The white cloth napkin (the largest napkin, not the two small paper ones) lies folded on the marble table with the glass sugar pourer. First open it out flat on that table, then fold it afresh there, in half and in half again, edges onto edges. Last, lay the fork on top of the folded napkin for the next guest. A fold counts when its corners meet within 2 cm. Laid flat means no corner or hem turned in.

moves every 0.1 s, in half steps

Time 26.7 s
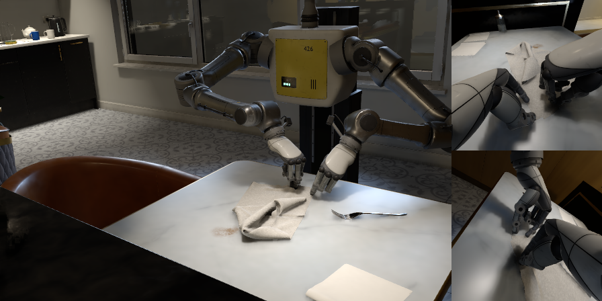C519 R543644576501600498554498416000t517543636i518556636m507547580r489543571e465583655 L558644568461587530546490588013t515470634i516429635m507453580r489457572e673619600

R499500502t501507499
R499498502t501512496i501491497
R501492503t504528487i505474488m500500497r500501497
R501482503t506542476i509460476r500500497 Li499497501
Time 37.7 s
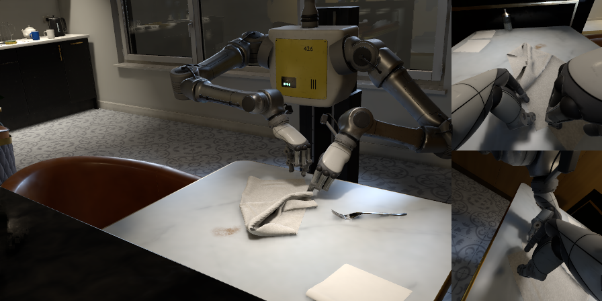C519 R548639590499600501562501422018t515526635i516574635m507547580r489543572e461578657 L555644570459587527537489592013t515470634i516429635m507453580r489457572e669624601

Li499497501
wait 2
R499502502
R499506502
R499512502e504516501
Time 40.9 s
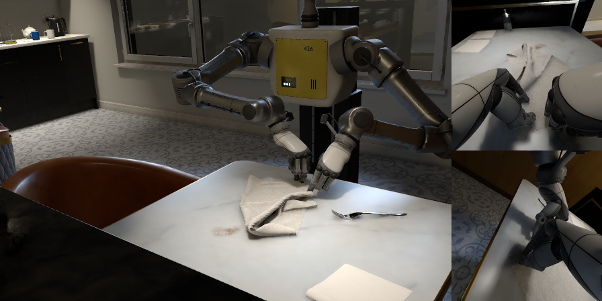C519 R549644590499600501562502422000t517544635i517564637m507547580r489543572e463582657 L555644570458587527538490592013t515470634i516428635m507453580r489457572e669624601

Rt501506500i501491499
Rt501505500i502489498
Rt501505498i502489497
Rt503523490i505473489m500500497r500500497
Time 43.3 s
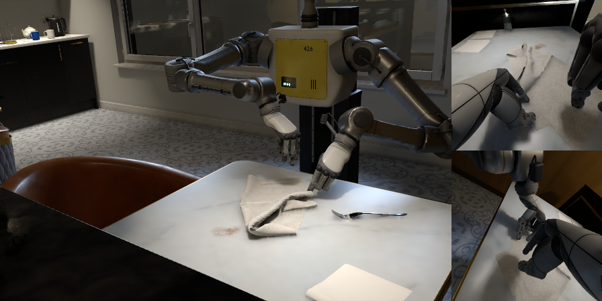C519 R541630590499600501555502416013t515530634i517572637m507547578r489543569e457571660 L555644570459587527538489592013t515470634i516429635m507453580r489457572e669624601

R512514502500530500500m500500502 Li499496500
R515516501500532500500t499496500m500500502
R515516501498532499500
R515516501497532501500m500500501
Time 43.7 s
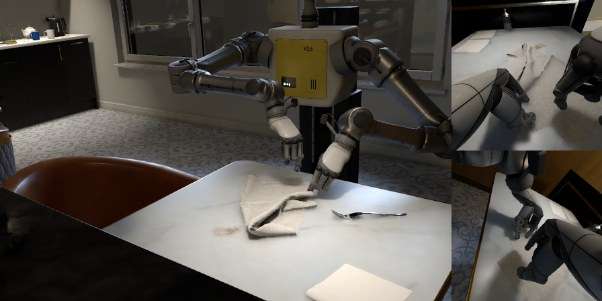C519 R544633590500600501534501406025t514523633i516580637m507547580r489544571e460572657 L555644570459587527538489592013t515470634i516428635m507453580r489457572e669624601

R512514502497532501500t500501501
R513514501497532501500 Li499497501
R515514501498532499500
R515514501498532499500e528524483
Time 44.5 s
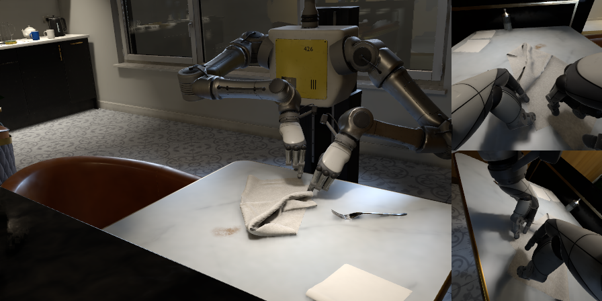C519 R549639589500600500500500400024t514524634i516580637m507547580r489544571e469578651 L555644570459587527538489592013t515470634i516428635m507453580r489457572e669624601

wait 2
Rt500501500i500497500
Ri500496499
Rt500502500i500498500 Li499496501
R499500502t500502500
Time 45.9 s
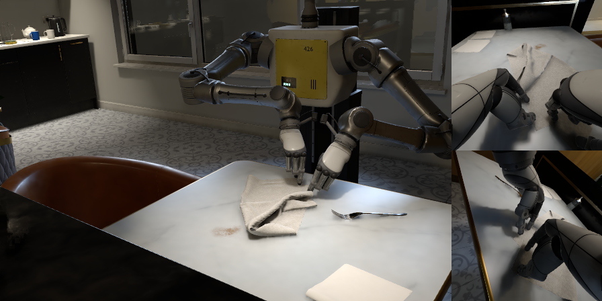C519 R549645590500600500500500400020t515526634i516578637m507547580r489544571e469581651 L555644570458587527538489592013t515470634i516429636m507453580r489457572e669624601

R501510503i500499500
Ri500498499
Ri500497499 Li499496500
hold
R499506504i500496499
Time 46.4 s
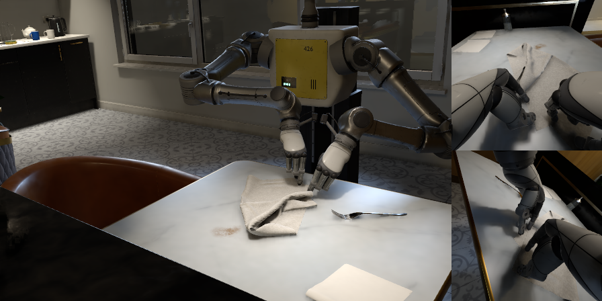C519 R549645590500600499500499400018t515527634i516575635m507547580r489544571e469581651 L555644570458587527538489592013t515470634i516428635m507453580r489457572e669624601

Rt500501500
Rt501504500i501496500
Rt501505500i500496500
Li499497501
R499506502t501505500i500496500 L499504502
Rt501505500i501496500
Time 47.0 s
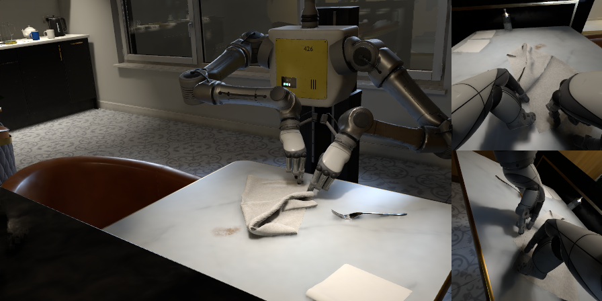C519 R549645590500600500500500400012t515531635i516572635m507547580r489544571e469581651 L555644570458587527538489592013t515470634i516428635m507453580r489457572e669624601

Rt501505500i501496500
Rt501506500i500495500
Rt501506499
Rt501507499i500495500
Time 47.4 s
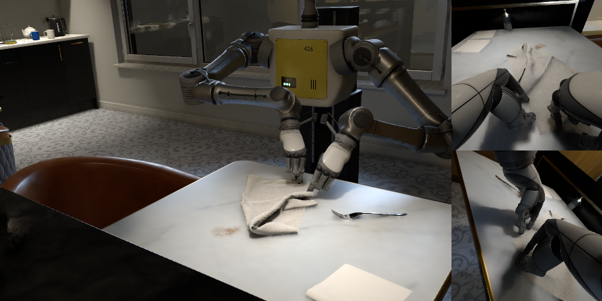C519 R549645589500600500500500400005t516536634i516567635m507547580r489544571e469581651 L555644570458587527538489592013t515470634i516428635m507453580r489457572e669624601

Rt501506500i501495500
Ri501495500
Rt501504500i501494500
Rt501505500i501495500
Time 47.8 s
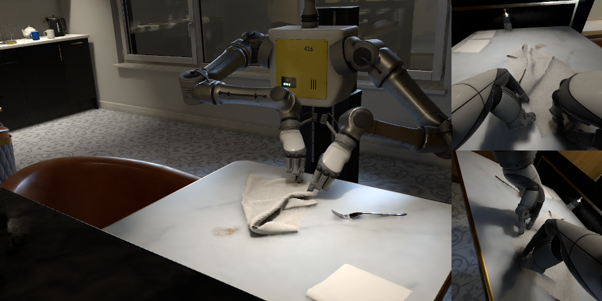C519 R549645589500600499500499400000t517541635i517562636m507547580r489544571e469581651 L555644570458587527538489592013t515470634i516429635m507453580r489457572e669624601

Rt501505500i501494500
Rt501505500i501494500
Rt501506500i500499500
Rt501513496i502487496m500500499
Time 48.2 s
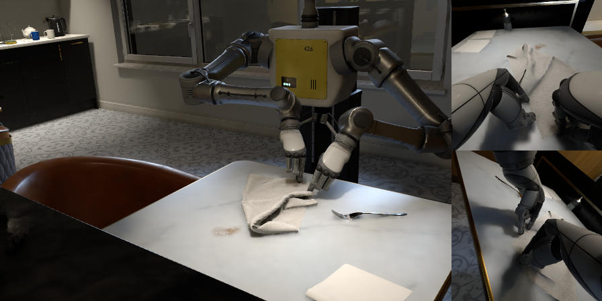C519 R549645589500600499500499400000t518545636i518560637m507547580r489544571e469581651 L555644570458587527538489592013t515470634i516428635m507453580r489457572e669624601

Rt504529487i506470486m500500497r500500497
Rt506543475i509456474m500500496
Rt506545473i510454471r500500497
R499506502500500500500t506542474m500500497r500500497
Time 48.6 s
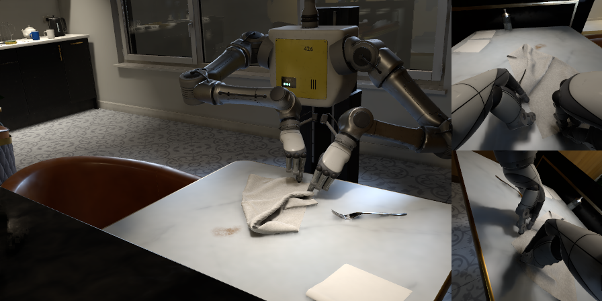C519 R549645590500600499500499400000t518549634i518557636m507547576r489544568e469581651 L555644570458587527538489592013t515470634i516428635m507453580r489457572e669624601

Rt506541474m500500497r500500497
Rt506541474m500500497r500500497
Rt506541475m500500497r500501497
Rt506541475m500500497r500501497
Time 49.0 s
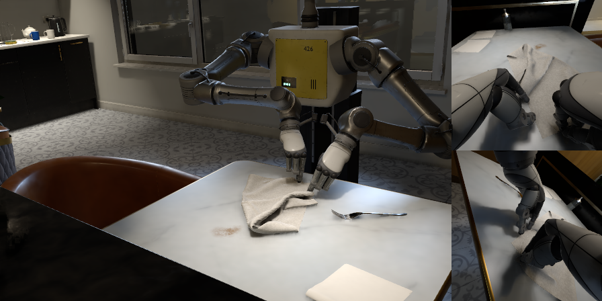C519 R549645590500600499500499400000t518549634i518557636m507547572r489544563e469581651 L555644570458587527538489592013t515470634i516428636m507453580r489457572e669624601

R499502502t506541474m500500497r500501497
R499498502t506541474m500500497r500501498
R497488501t506541474m500501497
R497476501t505540475r500502499
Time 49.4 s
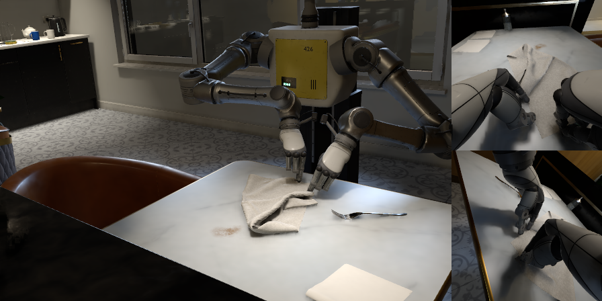C519 R548643590500600499500499400000t519550633i517559636m507548568r489546561e469581651 L555644570458587527538489592013t515470634i516429635m507453580r489457572e669624601

R491464501t505539475
R480456501t505539475e485480507 Li499495500
R470452499t505539475
R464454499t505539475
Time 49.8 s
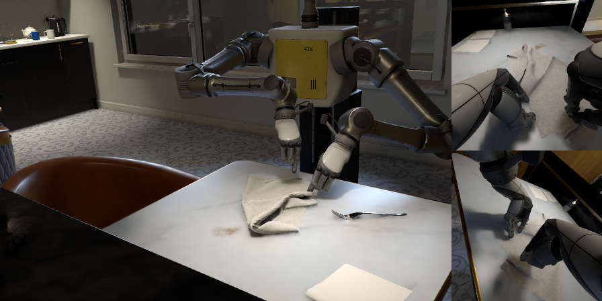C519 R544635589500600499500499400000t519550633i517559636m507548568r489547560e466576653 L555644570459587527538489592013t515470634i516428635m507453580r489457572e669624601

R469460497t502518492i505473489m500500501r500499501 Li499496501
R477470498t502518492m500500502r500499502
R487484501t502511495i503481493m500499503r500499503
R493494502t502507497i502491497m500501498r500501498
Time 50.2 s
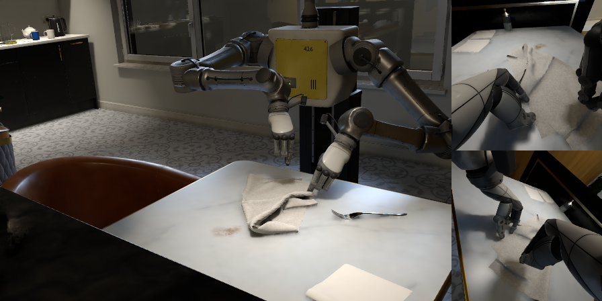C519 R540630589500600499500499400000t518546635i518556636m507548570r489546563e462572655 L555644570459587527538489592013t515470634i516428635m507453580r489457572e669624601

Rt502510495i502489496m500501497
Rt503512494i503487495 Li499496501
Rt502511495i502488495m500501497r499501498
R501500503500502500500t501506497i501492497m500500499r500500499 L499500502
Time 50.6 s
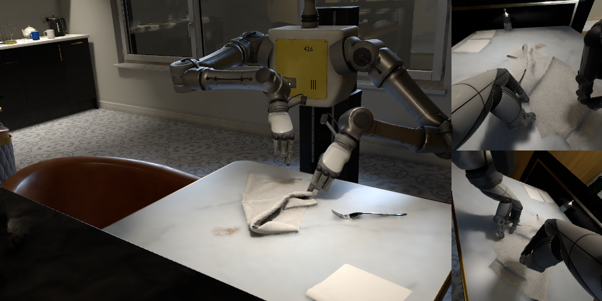C519 R540630589500600499500499400000t518546633i519557636m507550566r489547559e462571655 L555644570459587527538489592013t515470634i516428635m507453580r489457572e669624601

R501500503498506499500t499492499i499507500m500499505r500498505 L499494502
R503502503497512501500t496479500i498521501m500497512r500498507 L499486504502504501500i499496501
R505506504497520501500t496476500i498524501m500497510r500497510 L500480506500510500500i499499501
R509508505497524501500t497484500m500500507r500498508 L500482506500520500500i500503500
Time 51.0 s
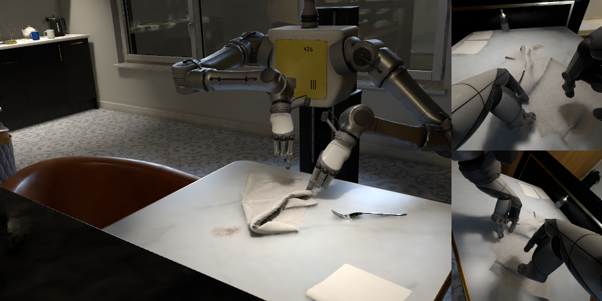C519 R540631589500600498489498401021t514524633i517578637m507546577r489544568e464572653 L555642571460587529542489590015t515470634i515425637m507453580r489457572e670622600

R508508507497524501500t499494500m500501504 L498488506500528500500i501504499
R506508507497524503500i500501500m500500502 L498494506500532500500
R507508505497524503500t500501501m500500502 L498496506500534500500
R509508505497524501500i500498499 L497498507500534500500
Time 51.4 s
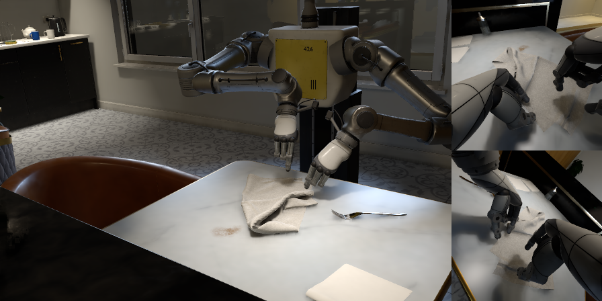C519 R542633589498600496472496404025t514522634i516581637m507547580r489543571e469574650 L555641572468587538562488578013t515470634i517428635m507453580r489457572e672615595

R509508505497524501500 L497498507500534500500
R507508505497526503500t500501500e527518485 L497498507500536500500
R507508505497526503500e532512482 L499496508500536500500
R507508505495524502500i500499500e531492480 L499498508500534500500
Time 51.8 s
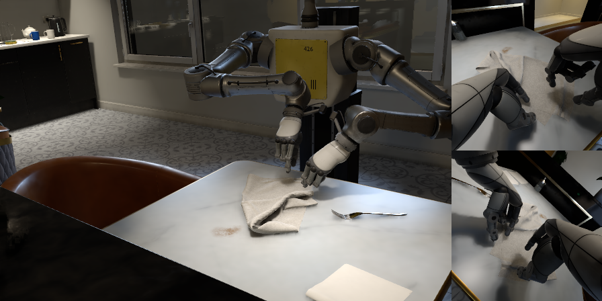C519 R543635590497600495455494411024t514523634i516579636m507547581r489543571e474577647 L555641574479587545579488560013t515470634i517428635m507453580r489457572e672607589

R509508505495524502500e533474476 L496498509502534501500
R509508505497524501500t500501500e535468475 L497500507502532501500
R509508505497524501500e537468476 L497500507499532502500
R507508505497524501500e541474477 L498508506499524502500
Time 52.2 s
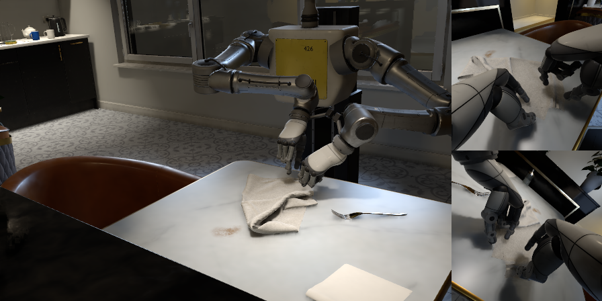C519 R545637590495600493441491420023t514524634i517578636m507547581r489543571e481571642 L555642575489587548591489540013t515470634i517428635m507453580r489457572e669602585

R507508505497524501500e543474478 L499514504500510500500
R505506504499520502500e537480482 L499514504
R505502504499516502500e527482487 L500510504
hold
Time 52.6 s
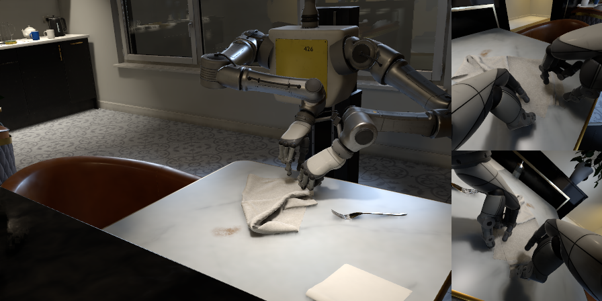C519 R546638591493599493430490429023t514524634i517578636m507547581r489543571e488566638 L555644575490587549592489538013t515470634i517429635m507453580r489457572e668603584

hold
hold
Rt500501500i500497500
Rt500504499i500495499m500500499 Li499499500
Rt501514497i501485496m500500497r500500498 L501502503
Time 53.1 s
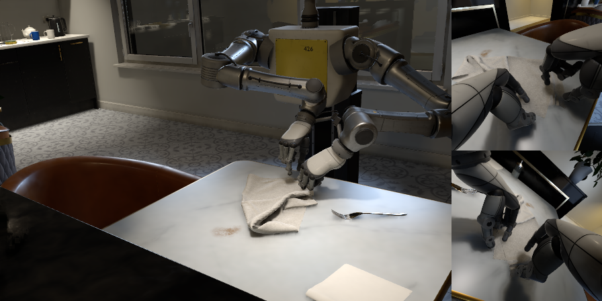C519 R546638591493599493430490429018t515526633i517574635m507547580r489543571e489566638 L555644575490587549592489538013t515470634i517429635m507453580r489457572e668603585

Rt500499500i500499500m499500500r500500501
R499500502t500506499i501494499m500500499r500500499
R499504502t499494502i499507502m500500502r500500501 Li499499501
R499508502m500500501
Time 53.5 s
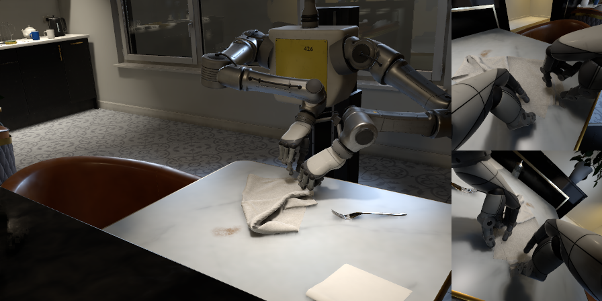C519 R546639591493599493430490429014t515529634i517572635m507547580r489543571e489566638 L555644575490587549592489538013t515470634i516429635m507453580r489457572e668603585

R499516504t499495501
R499520504 L501504503i499498500
R499520502
R499516502
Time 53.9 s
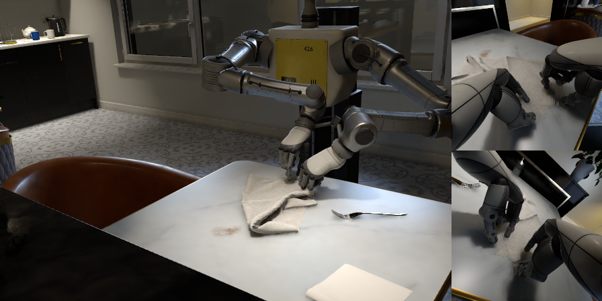C519 R546643591493599493430490429019t514526634i516575636m507547580r489543571e489568638 L555644575490587549592489538013t515470634i516429635m507453580r489457572e668603585

R499512502
R501506503
R501502503 Li499497500
hold
R499502508 Li499497501
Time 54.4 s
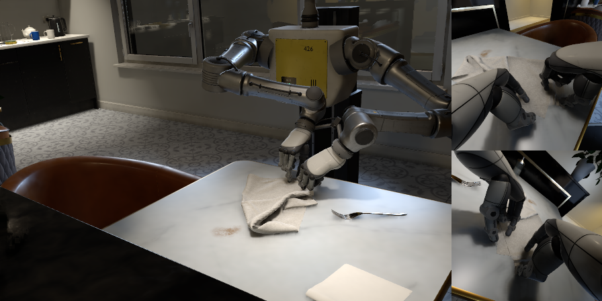C519 R546644591493600493430490429018t515526634i516575636m507547580r489543571e489569638 L555644575490587549592489538013t515470634i516429635m507453580r489457572e668604585

R499502513
R500502517
R500502517
R499502519t499496501e503496499
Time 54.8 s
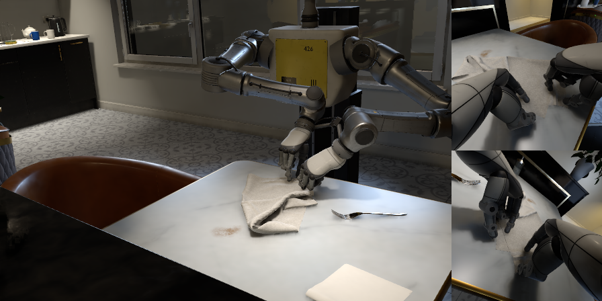C519 R546644594493599493430490429016t515529634i516575636m507547580r489543571e489569638 L555644575490587549592489538013t515470634i516429635m507453580r489457572e668603585

R499502519e508488497 Li498496501
R500502517t499494501e506482496
R501502515e506482496
R499502513t499493501
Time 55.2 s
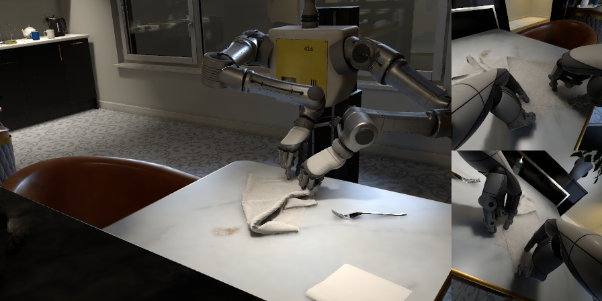C519 R546644596493599493430490429016t515529634i516575636m507547580r489543571e489565638 L555644575490587549592489538013t515470634i516429636m507453580r489457572e668603585

Rt499492501
hold
Rt499492502 Li499495500
R499502502500500500500 L501504503
R499504502503500497500t499492501 L501500503
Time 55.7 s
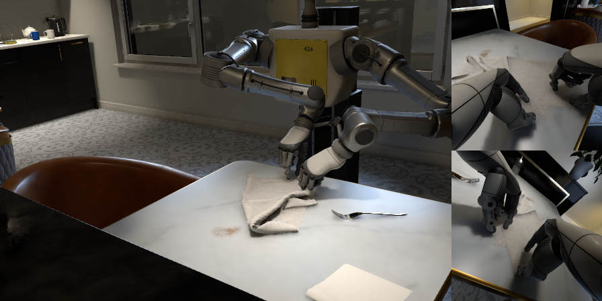C519 R546644597493600493430490429017t515527634i516575636m507547580r489543571e489565638 L555644575490587549592489538013t515470634i516429635m507453580r489457572e668604585

R497506501507500492500t499492501 L501494503
R497508501510500491500t499491501 L499484502
R497508503508500490500 L499478502
L499480502i500502500
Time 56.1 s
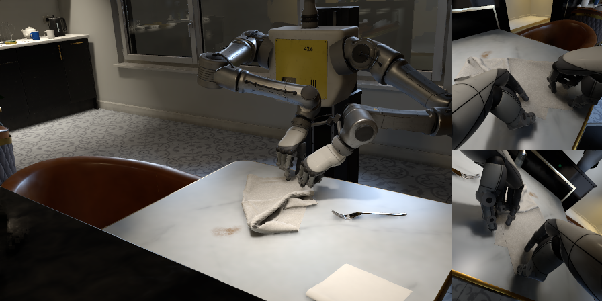C519 R545645596500600499430499429018t515526634i516575636m507547580r489543571e486566639 L555642575490587549592489538015t515470634i515425636m507453580r489457572e668602584

R500506504503500499500 L501486503i501503500
L501492503i501503500
Rt499492500
hold
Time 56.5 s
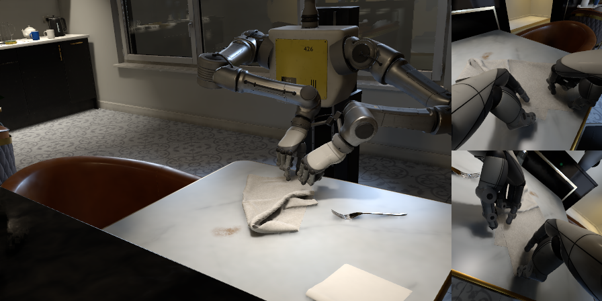C519 R546645596500600500430500429022t514523634i516575636m507547580r489543571e486566639 L555640575490587549592489538014t515470634i517428636m507453580r489457572e669601584

Rt499494500i500501500
Rt500501500i500498500
Rt501507500i500495500
Rt502511500
R500506504t501505500i500494500
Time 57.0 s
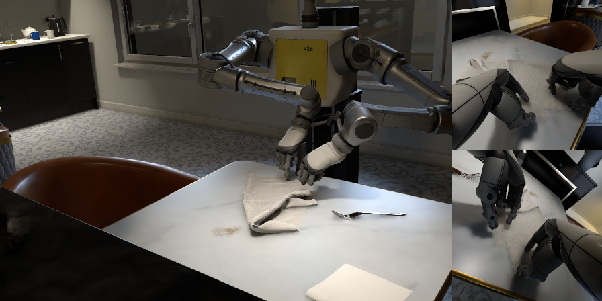C519 R546645596500600499430499429017t515527634i516575636m507547580r489543571e486566639 L555640575490587549592489538014t515470634i517428636m507453580r489457572e669601584

Rt501505500i500493500
Rt500505499i501492498
Rt501514496i502482495m500500497r500500497
Rt502521493i504475492
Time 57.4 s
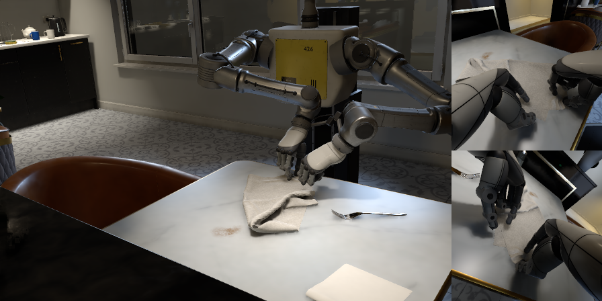C519 R546645597500600499430499429005t516535633i517566634m507547579r489543571e486566639 L555641575490587549592489538014t515470634i517428636m507453580r489457572e669601584

Rt501519493i503481493m500500496r500500497
Rt500512496i502490496m500500497r500500497
Rt500510497i501492497m500500497r500500497
Rt500507498i501494498m500500497r500500497
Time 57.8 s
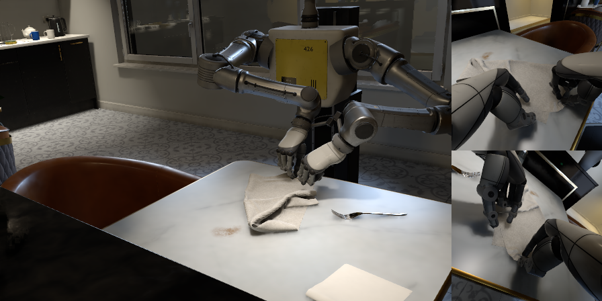C519 R546646597500600500430500429000t518543631i518558632m507547575r489543566e486566639 L555640575490587549592489538014t515470634i517428636m507453580r489457572e669601584

Rt499503500i500497500m500500497r500501497
Rt499504499i500496499m500500497r500501497
Rt500512496i502489496m500500497
Rt501515494i503486494m500500497r500501498
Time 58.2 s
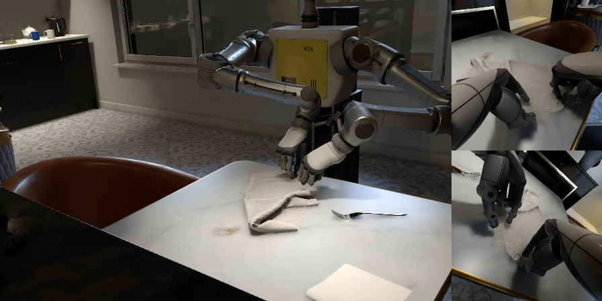C519 R546645597500600500430500429000t517543632i518558633m507547571r489544563e486566639 L555640575490587549592489538014t515470634i517428636m507453580r489457572e669601584

Rt501515494m500501497
Rt501515494i502486494r500501498
Rt501515495i501486494m500501499r500501499
Rt501515494r500501499
Rt501515494i502485494
Rt501516494
Rt501516494
